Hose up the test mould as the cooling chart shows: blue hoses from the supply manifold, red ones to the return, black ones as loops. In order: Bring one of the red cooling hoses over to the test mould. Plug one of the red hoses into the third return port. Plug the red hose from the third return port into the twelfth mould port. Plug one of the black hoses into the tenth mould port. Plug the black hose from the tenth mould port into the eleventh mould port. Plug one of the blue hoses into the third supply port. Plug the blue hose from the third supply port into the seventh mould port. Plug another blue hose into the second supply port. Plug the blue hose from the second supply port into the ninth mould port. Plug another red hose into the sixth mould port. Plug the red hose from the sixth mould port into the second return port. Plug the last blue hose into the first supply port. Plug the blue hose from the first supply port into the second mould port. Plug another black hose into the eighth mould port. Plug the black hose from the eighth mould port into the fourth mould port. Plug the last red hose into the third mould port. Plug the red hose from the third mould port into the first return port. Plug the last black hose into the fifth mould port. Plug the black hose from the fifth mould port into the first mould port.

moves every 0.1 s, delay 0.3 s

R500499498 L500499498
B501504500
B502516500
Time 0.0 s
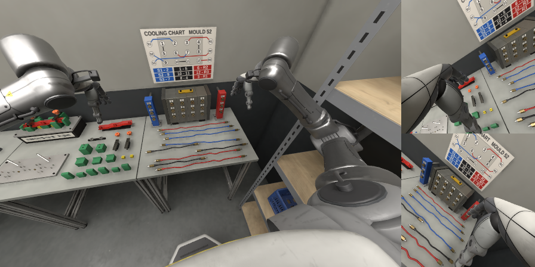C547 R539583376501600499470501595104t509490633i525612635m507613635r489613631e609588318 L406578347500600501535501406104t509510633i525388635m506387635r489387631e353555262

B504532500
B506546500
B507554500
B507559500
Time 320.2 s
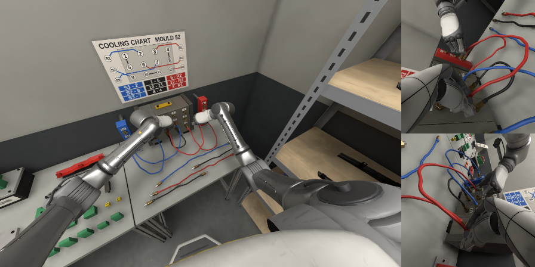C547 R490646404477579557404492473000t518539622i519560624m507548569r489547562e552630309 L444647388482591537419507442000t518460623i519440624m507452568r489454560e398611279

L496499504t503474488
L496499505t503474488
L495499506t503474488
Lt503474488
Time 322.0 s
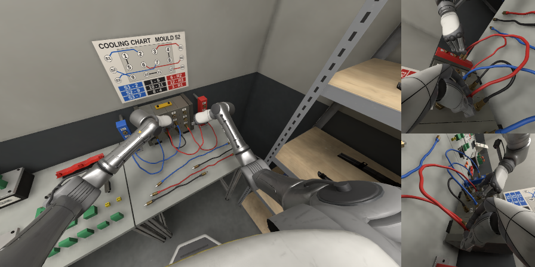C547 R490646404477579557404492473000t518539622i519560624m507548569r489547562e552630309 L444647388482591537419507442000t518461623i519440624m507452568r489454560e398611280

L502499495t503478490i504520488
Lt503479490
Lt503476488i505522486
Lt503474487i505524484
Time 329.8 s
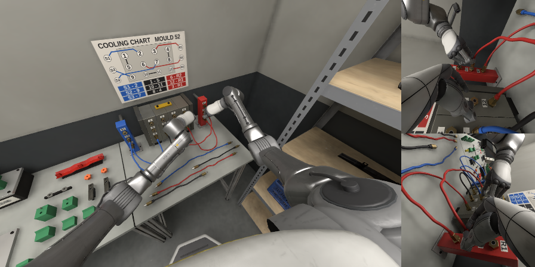C547 R507645420474581552410499456000t518539622i519560624m507548569r489546562e560612325 L472641404472567569424528442011t517469622i518429623m507453580r489456571e429622279

hold
Rt501507498i501493497m500500499
R499499498t501509497i501491496r500501499
Rt501509497
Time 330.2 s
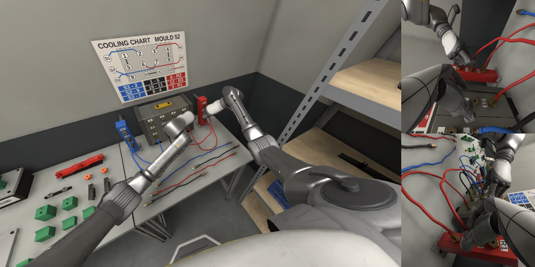C547 R506645421474581552410499456000t518539622i519560624m507548569r489546562e559612326 L472641404472567569424528442011t517469622i518429623m507453580r489456571e428622279

Rt501509497m500500499
Rt501509497
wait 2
Rt500506498i501495497
Rt501509497i502491496m500500501r500500501
R498498500t502514495i503487493
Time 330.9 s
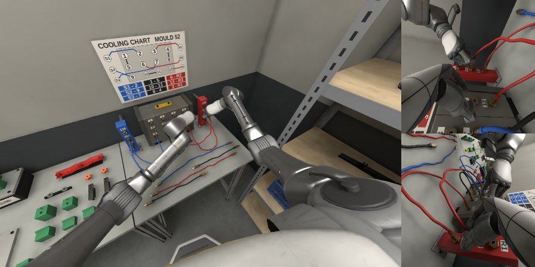C547 R506645421474581553410499456000t518539622i519560624m507548568r489547561e559612326 L472641404472567569424528442011t517469622i518429623m507453580r489456571e429622279

R498498501t501512496i502489494
R497499501t501513495i501487493r500500499
R497499501t501515494i501485492m500500499
R497499501t501516493i503485491
R498499500t502516493i503486491
R499499500t501517493i501485491
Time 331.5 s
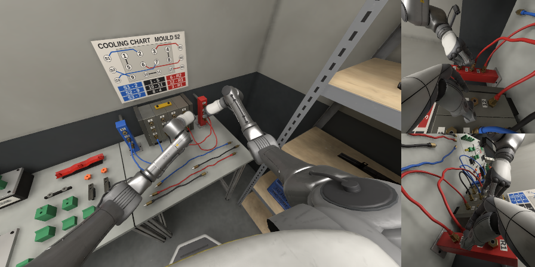C547 R506645421473581553410499456000t519544621i520555622m507548569r489547561e558611327 L472641404472567569424528442011t517469622i518429623m507453580r489456571e428622279

R499499500t502519491i503483489
R498499501t502519491
R498499501t502520491i504482489
R498498502t501515494i503486493r500500499
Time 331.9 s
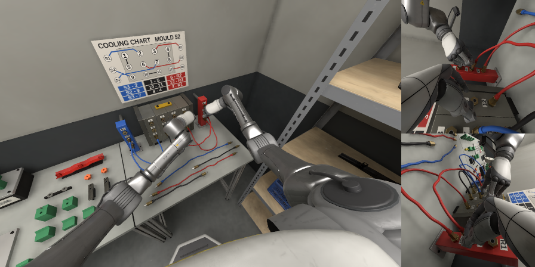C547 R506645422474581553410499456000t519545621i521555621m507548568r489547560e558610327 L472641404472567569424528442011t517469622i518429623m507453580r489456571e429622279

R498498501t501509497i502492496m500501499r500501499
R498498501t501509497i502492496
R498499500t501512495i502490494
R500498498t501514494i500487493r500499500
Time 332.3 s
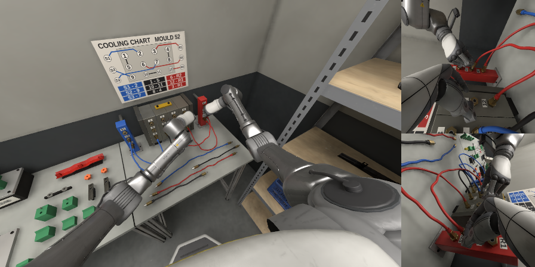C547 R505645423474581552410499456000t519544621i520554622m507548568r489547560e557609328 L472641404472567569424528442011t517469622i518429623m507453580r489456571e429622279

Rt501514494m500500501
Rt502514494
R499499498t501515493i502487492
Rt502515493r500500501
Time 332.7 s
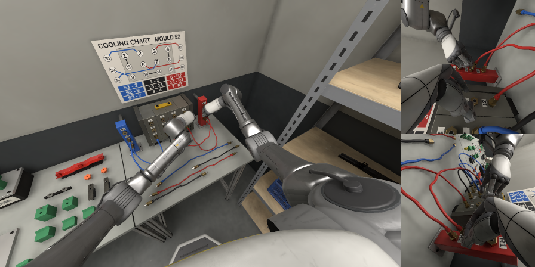C547 R505645424474581553410500456000t519544622i520554622m507549567r489547559e557609329 L472641404472567569424528442011t517469622i518429623m507453580r489456571e429622279

Rt502515494
R500499496502500501500t501511495i502491494m500499501r500500502
R502499494504500502500t500500498i500502498m500499505r500498505
R503500492506500503500t498490500i497512501m499498509r500498508
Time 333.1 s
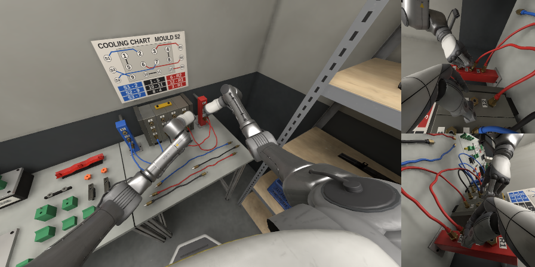C547 R505645423474581553410500456000t519544622i520554623m507549568r489546560e557609328 L472641404472567569424528442011t517469622i518429623m507453580r489456571e429622279

R503499492507500504500t498488501i496515502m499500507r500500507
R502501493506500504500i497512502m500500507r500499506
R501502496505500503500m500499504
R500504497505500503500m500499503
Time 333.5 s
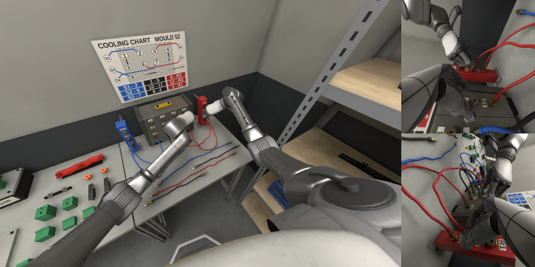C547 R506645422471577557410499456000t518539621i520561623m507547575r489544567e559613325 L472641404472567569424528442011t517469622i518429623m507453580r489456571e429622279

R499505498505500503500t500499500
R499505498505500503500
R500505498505500502500
R500504498505500502500
